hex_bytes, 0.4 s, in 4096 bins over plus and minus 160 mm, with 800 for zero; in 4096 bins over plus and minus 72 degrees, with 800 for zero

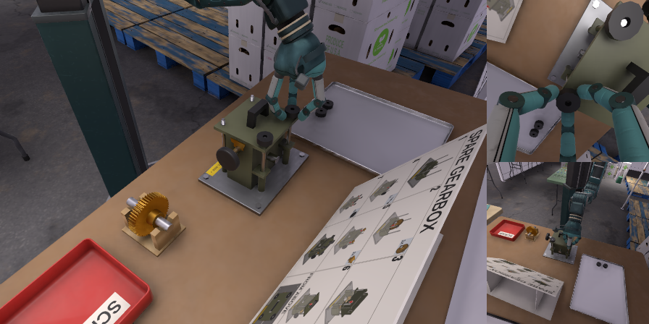R 105 409 565, 0 100 -1, -82 0 57, 28, tips 0 -22 153, 20 11 153, -19 11 152. Base. Camera 571, 1 70 71, 100 -1 0

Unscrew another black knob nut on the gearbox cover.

8028058047FC7F96B3F1F80095C72066571069898A7176B6800800800
